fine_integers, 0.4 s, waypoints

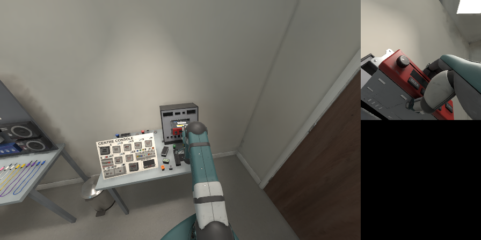R 668 -239 294, 91 -36 -20, 17 -10 98, 45, tips 15 12 124, 21 71 125, 4 72 124. Base. Head -28 35. Camera 20 131 916, 72 -38 -57, -47 -88 0
66812,-23908,29406,15526,10198,8687,4471,1499,1197,12427,2051,7143,12493,405,7194,12446,0,0,0,-4852,6105

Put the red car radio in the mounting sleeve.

68031,-25455,28806,15486,10065,8484,2916,1919,5092,11433,2010,5441,12001,473,6589,12315,9,0,13,-4806,6126
